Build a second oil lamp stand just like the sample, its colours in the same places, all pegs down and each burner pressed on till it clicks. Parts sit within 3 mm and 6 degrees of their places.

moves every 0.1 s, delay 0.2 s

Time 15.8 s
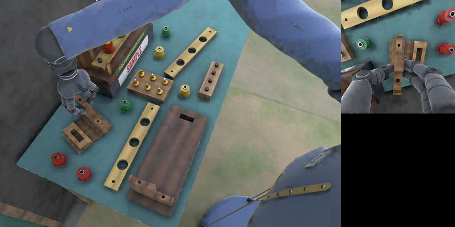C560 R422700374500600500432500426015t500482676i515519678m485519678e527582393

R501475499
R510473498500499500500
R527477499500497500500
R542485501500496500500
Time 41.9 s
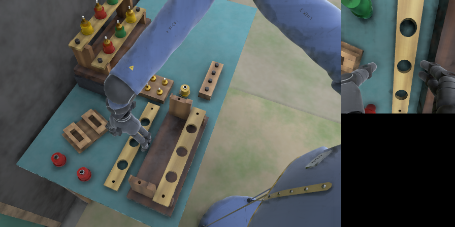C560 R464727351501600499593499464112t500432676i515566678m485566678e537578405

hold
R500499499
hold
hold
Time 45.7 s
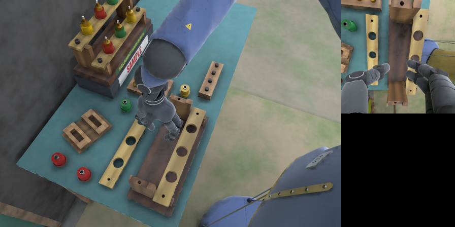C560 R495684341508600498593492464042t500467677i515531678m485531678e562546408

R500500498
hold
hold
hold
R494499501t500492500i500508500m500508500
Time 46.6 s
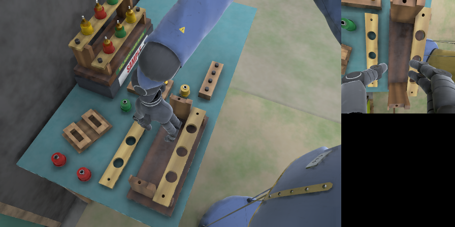C560 R492687342509600498593491463062t500457677i515541678m485541678e560549408

R471528509501501503500i500502500e480521497
R470528508501501504500e480523498
R471529508
R471530508501500503500
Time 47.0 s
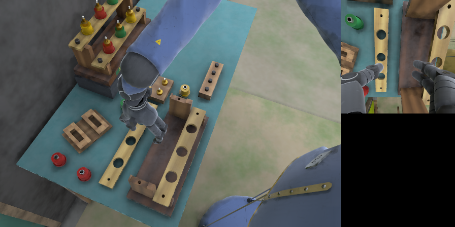C560 R479699346505600498592494462075t500451677i515548678m485548678e551556406

R472530509501501504500
R478526506
R487521504
R495513501501500502500
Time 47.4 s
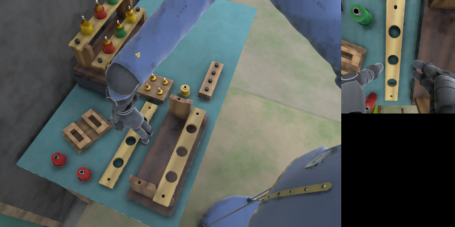C560 R467713350502600499592498461075t500450677i515548678m485548678e543567405

R499507499e496506499
R500502498
hold
hold
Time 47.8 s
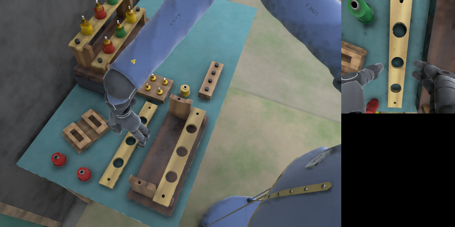C560 R465718351501600499592499461075t500450677i515548678m485548678e540572404

R500499499
R500499499
hold
R500500499
R500509499
R500518500
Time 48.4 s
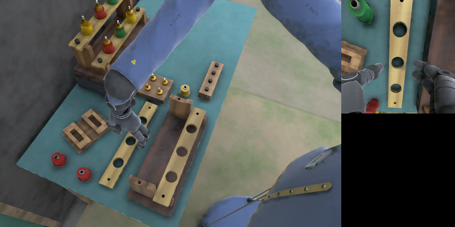C560 R464719351500600499592499461075t500450677i515548678m485548678e540572404

R499520500
R500517499
R501510498
R501505498
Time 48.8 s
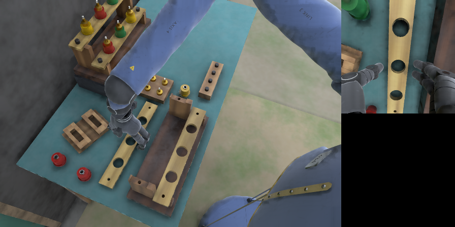C560 R464727351501600499592499461075t500450677i515548678m485548678e537577405

hold
R500500499
hold
hold
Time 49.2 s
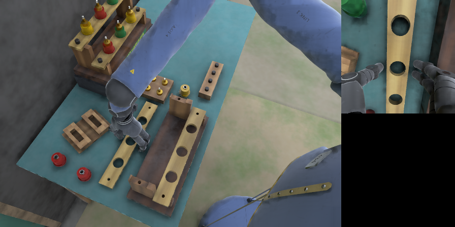C560 R464729351500600499592499461075t500450677i515548678m485548678e536580405

Rt500504500i500496500m500496500
Rt500512500i500488500m500488500
Rt500512500i500488500m500488500
Rt500512500i500488500m500488500
Rt500503499i500497499m500497499
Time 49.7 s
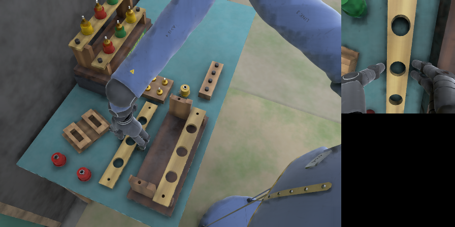C560 R464729351500600499592499461063t500457677i515542678m485542678e536580405

Rt500510497i500493498m500494498
Rt500519494i500487496m500487496
Rt500524493i500483496m500482496
R500497499i500483496
R500492499t500524493i500481495m500481495
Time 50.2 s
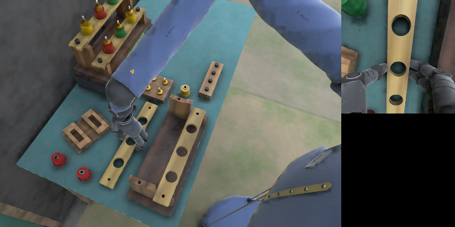C560 R464729351500600499592499461051t500463676i515536678m485536677e536580405

R500485499e503491499
R501474498e506484498
R502464497e510479499
R504454497e514473499
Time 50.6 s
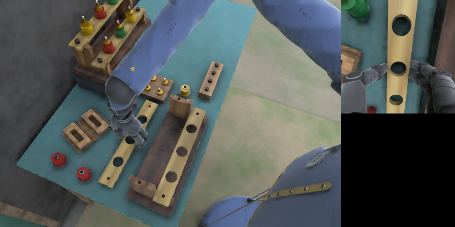C560 R464725351500600499592500461050t500464676i515536678m485536677e537578405

R508449496500500499500e517469499
R514448493e520469499
R520451492499499498500e521470499
R528457489499499496500
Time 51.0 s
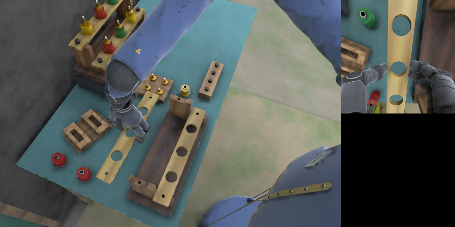C560 R467706350500600499592500461050t500464676i515536678m485536677e544565405

R535462487499499496500
R541470485499499496500
R543476485500499495500
R538486486500499495500e513489502
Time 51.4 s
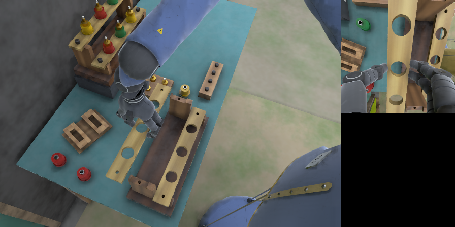C560 R481688346504600498593496462050t500464676i515536677m485536677e555552406

R528495489e508495503
R515503493e501503504
R505506497499500498500e496506502
R500504499e496505501
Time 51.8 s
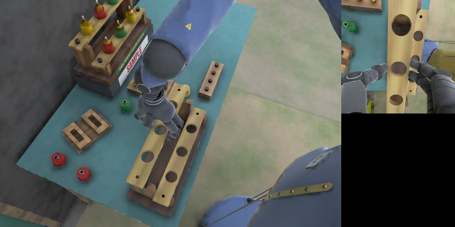C560 R495684341508600499593493464050t500464676i515536677m485536677e562546407

Re498504501
R500499498
hold
hold
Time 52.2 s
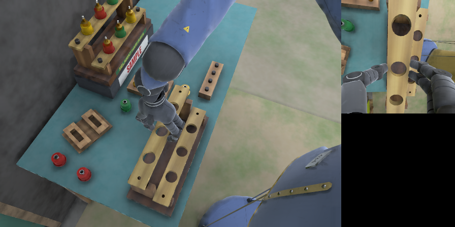C560 R496686341509600498593491463050t500464676i515536677m485536677e561547408

hold
R500503498
R500508498501500499500
R500509499
R500507498
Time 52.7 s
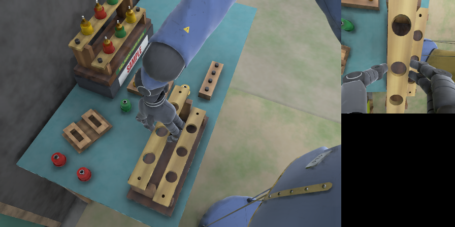C560 R496687341509600498593491463050t500464676i515536677m485536677e561548408

R500504496
R499501495499500501500
R498500496
R499500499499500501500
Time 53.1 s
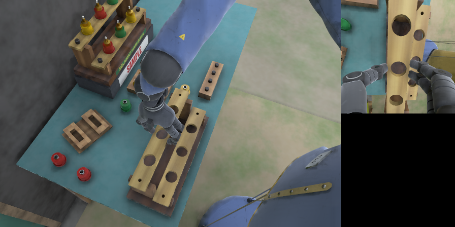C560 R496691341510599498593490463050t500464676i515536677m485536677e558551407

R498500500499500501500
R498500501500500501500
R499501500501500503500
R501501498502500506500
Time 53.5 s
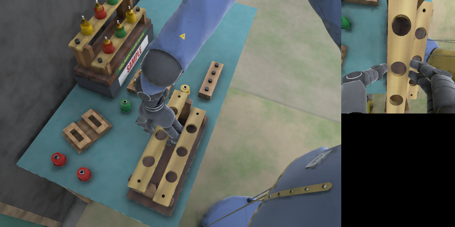C560 R495691340509600497593491464050t500464676i515536677m485536677e558552409

R502501498502500505500
R503501498502500504500
hold
hold
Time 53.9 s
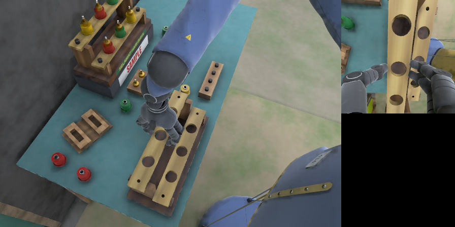C560 R495693341502600498593497464050t500464676i515536677m485536677e559552410

hold
R501500498t500515497i500484497m500484497
Rt500502504i500501504m500501504
Rt500475507i500527506m500527506
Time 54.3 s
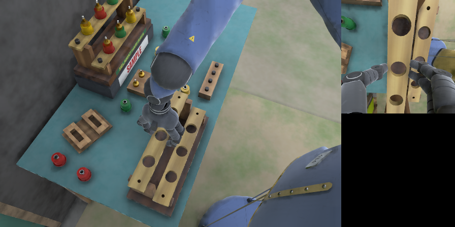C560 R495693341501600499593499463050t500464676i515536677m485536677e560552410

R500500499t500452502i500543504m500543504
Rt500452498i500542499m500542499
Ri500527496m500527496
Rt500487496i500518495m500518495
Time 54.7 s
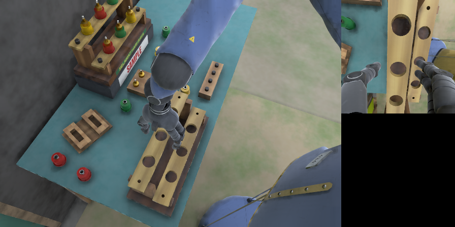C560 R495693341501600499593499463113t500431682i515566684m485566684e559552410

Rt500493498
hold
R500495498t500506499i500493499m500493499
R500489498t500512500i500489500m500489500
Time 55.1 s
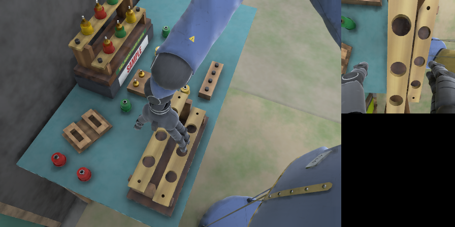C560 R495693341500600499593499463153t500409677i515589679m485589679e560552410

R500482499i500489499m500489499e507490498
R501477499t500509499i500490499m500490499e510487497
R504473505t500507499i500490499m500489499e518486502
R511470516500501500500t500507499i500488500m500488500e528486510
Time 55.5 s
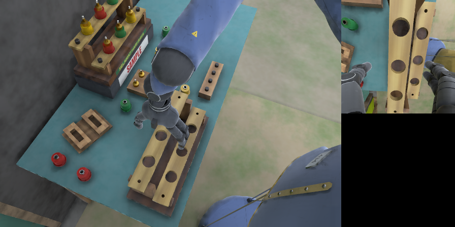C560 R495688341500600499593499463136t500420677i515578678m485578678e561549410

R517476529500502500500t500506500i500488500m500488500e535490518
R523491538500502500500t500507500i500487500m500487500e537498525
R526504544500502499500t500507500i500488500m500487500e536506528
R526509544500503499500t500508500i500488500m500487500e534509528
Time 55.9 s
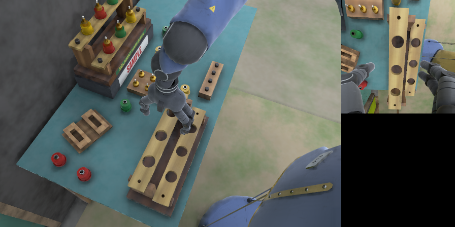C560 R501678350500600499592500462114t500428677i515564678m485564678e573543414

R525512543t500509500i500488500m500487499e534511527
R526513542501502500500t500509500i500488495m500488493e533513526
R526514542501503500500t500510500i500488490m500488488e534514525
R526514543501503500500t500510500i500487483m500487484e535514523
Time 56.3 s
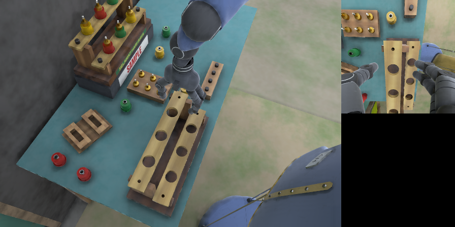C560 R512683370500600499591499459089t500438677i515550678m485548677e590546426

R526515543501503500500t500510500i500489487m500489489e535516522
R526514542501503499500t500512493i500489492m500489494e535516521
R526514542t500512488i500490498m500491498e536526525
R525514542501502500500t500512484i500494499m500494499e540534528
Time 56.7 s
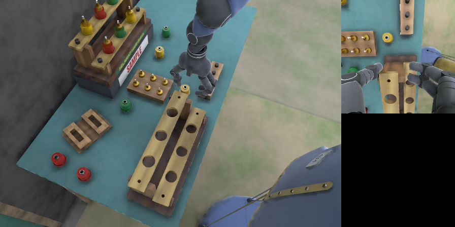C560 R523690390500600499589500455061t500450677i515533662m485532661e606552437

R527515543501503500500t500512487i500494499m500495499e543541529
R527514543501503500500t500509493e543540525
R526514543501503500500t500507498m500498500
R526514542501503499500t500505500i500499500
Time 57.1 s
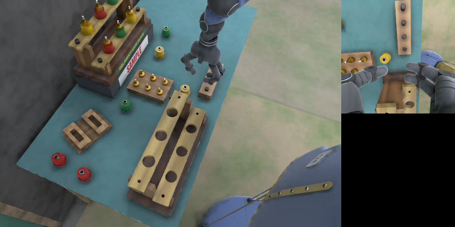C560 R534697409500600498587500451037t500466660i515525660m485525660e623565448

R526514542501502499500t500505500
R526514542501502500500e536518506
R526515543501503500500t500505498i500498499m500498499e533516504
R525517541501503500500t500500499i500499500m500499500e531525506
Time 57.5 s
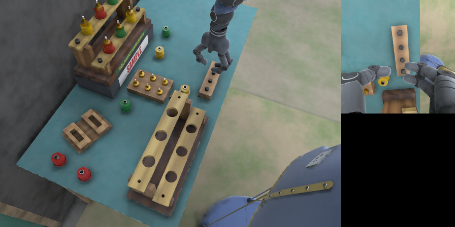C560 R546704429500600498586499448028t500473659i515524660m485523660e641576455

R520520534t500501499i500498499m500498499e528535509
R514523522501501500500t500500501i500501500m500501500
R507519511
R501509502i500501501
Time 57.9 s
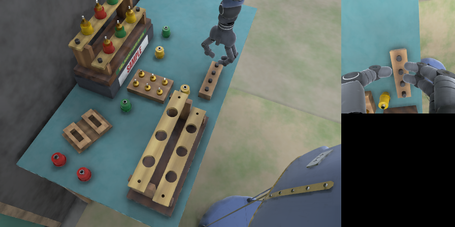C560 R555713446499600498584499445025t500475658i515522659m485522660e655587457

R500503499
hold
R500499499
hold
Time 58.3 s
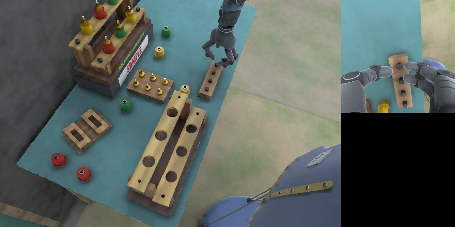C560 R556718448500600499584500445026t500475658i515523660m485523660e656591458

hold
R500498498
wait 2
R499505497501501500500
R499512495
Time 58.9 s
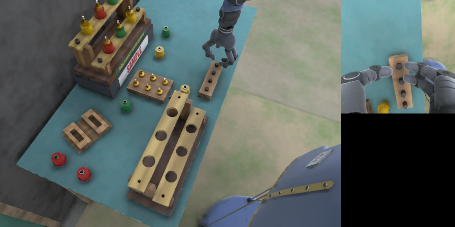C560 R556718448500600499584500445026t500475658i515523660m485523660e656591459

R499513495
R500511496500500500500e498514503
R500507497e503518504
R500505498e502515503
